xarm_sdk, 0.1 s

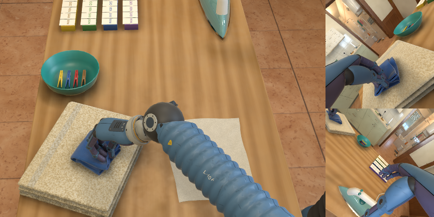R 540 -553 293, 0 0 -100, 100 0 0, 116, tips 15 -27 139, 23 111 142, 6 111 142, -11 112 137. L 927 35 70, 20 -8 -98, -90 38 -21, 1, tips 15 -36 144, 22 -51 141, 6 -51 141, -10 -49 138. Camera 850 731 992, -5 -67 -74, -100 6 2
right.set_servo_cartesian([539.9, -553.4, 293.1, -179.8, -0.1, 90.0])
right.set_gripper_position(850)
right.move_thumb(15.0, -27.0, 138.7)
right.move_index(23.0, 110.7, 142.2)
right.move_middle(6.0, 111.0, 142.1)
right.move_ring(-10.5, 111.5, 137.5)
left.set_servo_cartesian([927.0, 34.5, 69.7, -167.6, 0.1, -112.9])
left.set_gripper_position(4)
left.move_thumb(15.1, -35.8, 144.0)
left.move_index(22.1, -51.5, 141.3)
left.move_middle(6.0, -51.2, 140.9)
left.move_ring(-10.4, -48.6, 137.8)

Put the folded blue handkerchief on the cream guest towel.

right.set_servo_cartesian([540.3, -553.5, 292.7, -179.9, 0.0, 90.0])
left.set_servo_cartesian([928.3, 34.3, 71.1, -170.8, 0.1, -112.9])
left.set_gripper_position(0)
left.move_thumb(16.0, -49.3, 142.1)
left.move_index(21.2, -43.0, 138.3)
left.move_middle(6.0, -47.3, 139.9)
left.move_ring(-10.4, -47.4, 137.7)
